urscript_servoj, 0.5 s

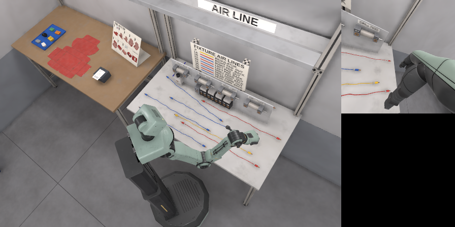R joints 15 24 127 10 -115 -8, 589 -87 319, 0 0 -100, 100 0 0, 81, tips 20 -13 147, 20 121 150, 8 53 90, -13 48 80. Torso joints 787. Base. Camera 78 -608 1925, 8 51 -86, 91 -39 -15
servoj([0.2686, 0.4271, 2.2163, 0.1761, -2.0099, -0.1413])
rq_move(76)
set_thumb([0.020, -0.013, 0.147])
set_index([0.020, 0.121, 0.150])
set_middle([0.008, 0.053, 0.090])
set_ring([-0.013, 0.048, 0.080])
set_torso([0.787])
set_base([0.000, 0.000, 0.0000])

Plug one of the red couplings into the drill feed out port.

servoj([0.2699, 0.4266, 2.2169, 0.1782, -2.0092, -0.1408])
set_thumb([0.019, -0.013, 0.148])
set_index([0.020, 0.125, 0.148])
set_middle([0.007, 0.052, 0.090])
set_ring([-0.014, 0.048, 0.080])
set_base([0.000, 0.000, 0.1992])
